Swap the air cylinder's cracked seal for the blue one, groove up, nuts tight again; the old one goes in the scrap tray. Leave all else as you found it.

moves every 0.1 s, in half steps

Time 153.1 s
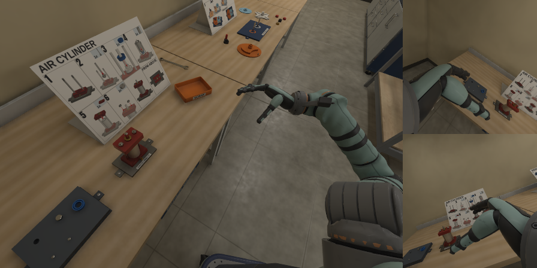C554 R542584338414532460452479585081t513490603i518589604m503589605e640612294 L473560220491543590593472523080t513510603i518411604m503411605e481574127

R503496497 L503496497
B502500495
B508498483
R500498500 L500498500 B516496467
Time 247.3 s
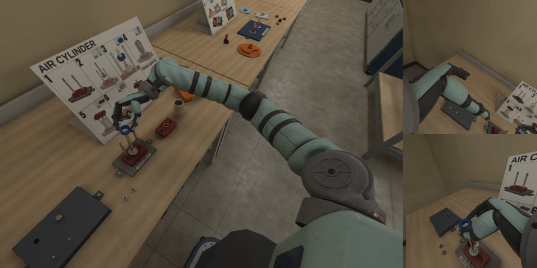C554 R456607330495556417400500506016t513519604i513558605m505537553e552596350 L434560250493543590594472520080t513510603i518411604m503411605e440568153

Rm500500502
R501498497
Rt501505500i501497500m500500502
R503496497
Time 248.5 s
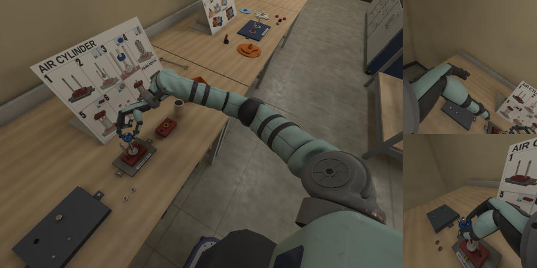C554 R455618330495555417400499506016t513519604i512558605m505537556e552602348 L434560250494543590594472520080t513510603i518411604m503411605e440568153

R501570497
R502560499t500506499i501493499
R502542499t500507499m500500499
R503526497t500509498i501491498
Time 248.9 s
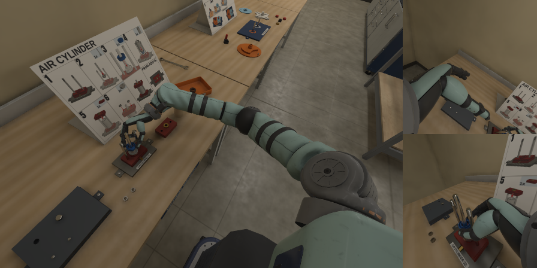C554 R455630330495555417400499506016t513520604i512558605m505537555e551608345 L434560250494543590594472520080t513510603i518411604m503411605e440568153

Rt500507498i501493498m500500498
R502498499t500505499i501495499m500500499
Rm500500501
hold
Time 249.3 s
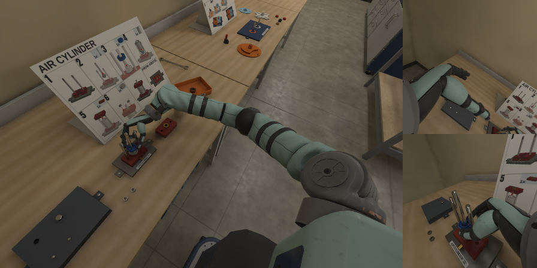C554 R455631330495555417400499506016t513519604i513558605m506537555e551609344 L434560250493543590594472520080t513510603i518411604m503411605e440568153

R502500499498500501500
R502504499
R502508499498500501500
R502508499498500501500
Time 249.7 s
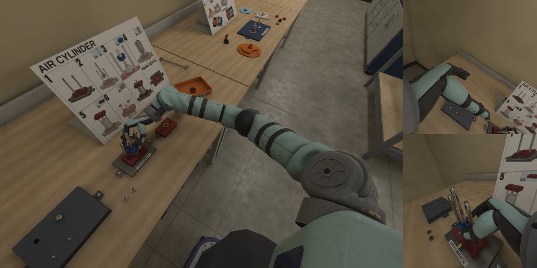C554 R455632330494554416400499506016t513519604i513558605m505537555e551610344 L434560250494543590594472520080t513510603i518411604m503411605e440568153

R502508499
R504510498t500506499i501494499
R501508497t500505499i501495499
R501502497
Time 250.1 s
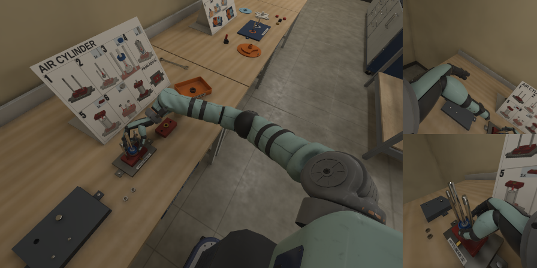C554 R455635330494554416400499506016t513519604i513558605m505537555e551611343 L434560250494543590594472520080t513510603i518411604m503411605e440568153

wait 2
Rt500504499i500496499
Rt500501500i500499500
Rt500499500i500501500
Rt500498500i500501500
Rt500498500i500502500
Rt500497500i500503500
Rt500494500i500507500m500500501
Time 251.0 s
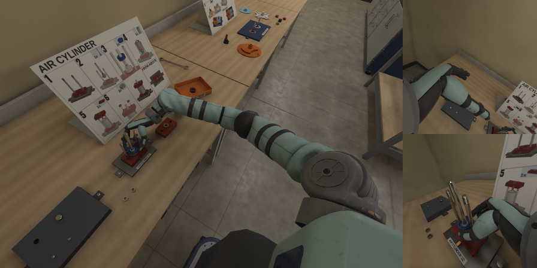C554 R455635330494554416400499506020t513517604i513561606m505537556e551611343 L434560250494543590594472520080t513510603i518411604m503411605e440568153

Ri500507500m500499504
Rt500496500m500500505
Rm500500505
Rm500500503
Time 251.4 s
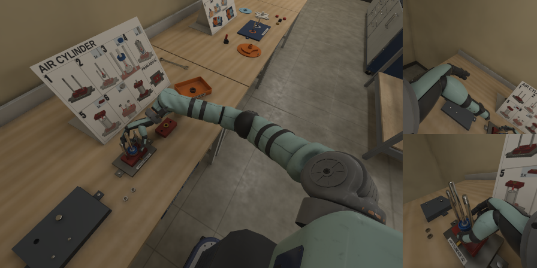C554 R455635330494554416400499506028t513512604i513567606m505537560e551611343 L434560250494543590594472520080t513510603i518411604m503411605e440568153

hold
hold
R502496499
R503494503
R505482515500504500500
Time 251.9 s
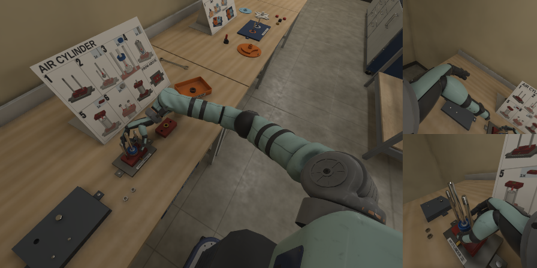C554 R455634330494554416400499506028t513511604i513568606m505537562e551611343 L434560250494543590594472520080t513510603i518411604m503411605e440568153

R509470529500508500500t500496500i500503500
R516456541500518500500t500492500i500508500
R523448547500528500500t500492500
R532452552504532498500
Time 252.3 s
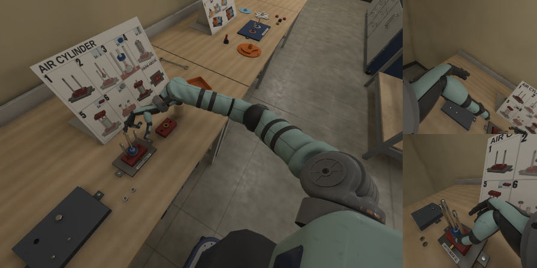C554 R459625340481554418403499522039t513504604i513575606m505537562e558607347 L434560250494543590594472520080t513510603i518411604m503411605e440568153

R538464555508532494500
R543476557516528491500e559454524
R545486557518526487500
R547492556520524487500
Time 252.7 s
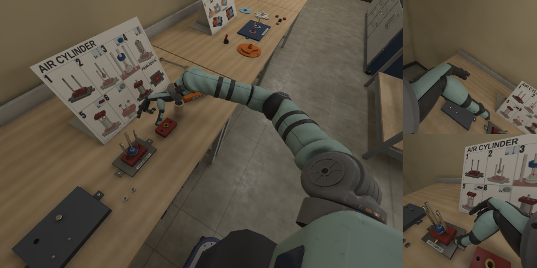C554 R468621353469565431410502543041t513503604i513575606m505537562e572598352 L434560250494543590594472520080t513510603i518411604m503411605e440568153

R547492558520524487500
R547492558520524487500
R547492556520524487500
R545492557520524487500
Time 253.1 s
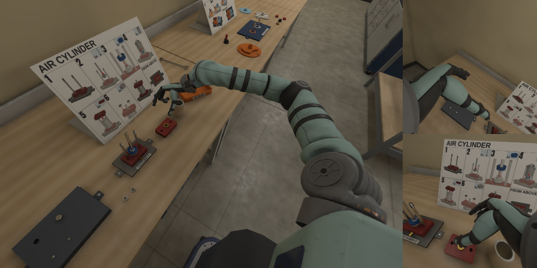C554 R478621367465578448420503560041t513503604i513575606m505537562e582587354 L434560250494543590594472520080t513510603i518411604m503411605e440568153

R545492557520524487500
R545492557522524486500
R543492553520522487500
R537492545517520488500
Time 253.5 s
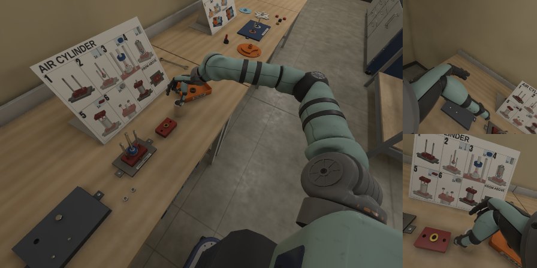C554 R487620380466588467432501573041t513503604i513575606m505537562e589578354 L434560250494543590594472520080t513510603i518411604m503411605e440568153

R529494535513516490500
R517496519508508494500
hold
hold
hold
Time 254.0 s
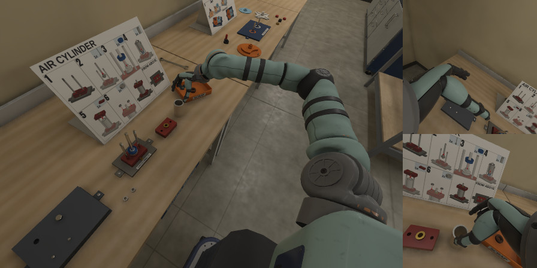C554 R490620384467590473436500577041t513503604i513575606m505537562e590576354 L434560250494543590594472520080t513510603i518411604m503411605e440568153

hold
hold
R500496496
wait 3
Ri500501500m500500501
Rt500496500i501505500m499501512
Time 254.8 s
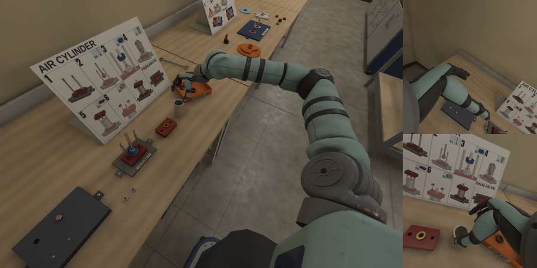C554 R490620384467590473436500576041t513503604i513575606m505537562e590576354 L434560250493543590594472520080t513510603i518411604m503411605e440568153

Rt500492500i503509500m498513531
Rt500489499i504511499m498539540
Rt500490499i504508499m499549530
Rm500540512
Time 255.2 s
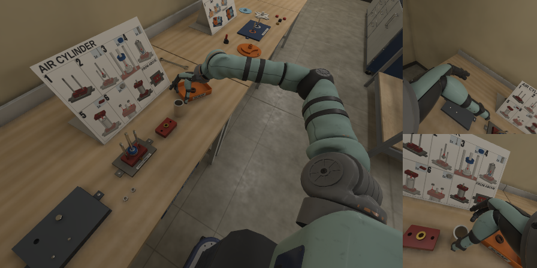C554 R490620384467590473436500576067t513494604i516587605m503559601e590576354 L434560250493543590594472520080t513510603i518411604m503411605e440568153

Rm500519500
Rm500508499
hold
hold
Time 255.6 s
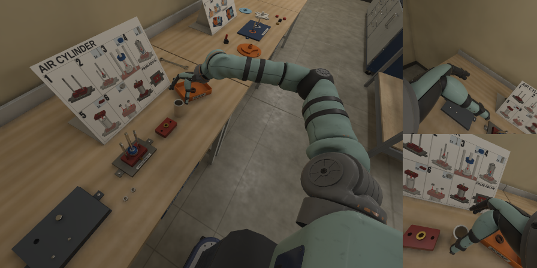C554 R490620384467590473436500576081t512489603i518587605m503589605e590576354 L434560250493543590594472520080t513510603i518411604m503411605e440568153

R502518495t500505501i500499500m500499500
R504538494t500509502i500493501m500493500
R504540494502502499500t500509501i500489500m500488500
R503534497m500488500
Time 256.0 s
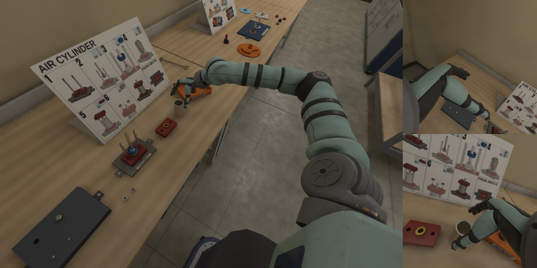C554 R491627383467591473436500577072t513497605i518579607m503583605e590578354 L434560250494543590594472520080t513510603i518411604m503411605e440568153

R501530497t500504500m500495500
R501526497t500504500i500501499m500497500
R501514497t500504500i500499500
R501502497500500500500t500510501i500494501m500496500
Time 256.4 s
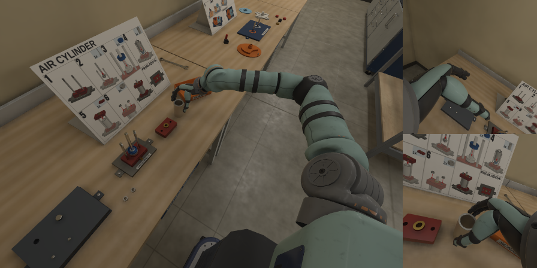C554 R491633383467591474436500577062t513502605i518576605m503576605e590581354 L434560250494543590594472520080t513510603i518411604m503411605e440568153

Rt500501500i500499500m500499500
Rt500501500i500498500m500498500
Rt500501500i500497500m500495500
Rt500502500i500496500
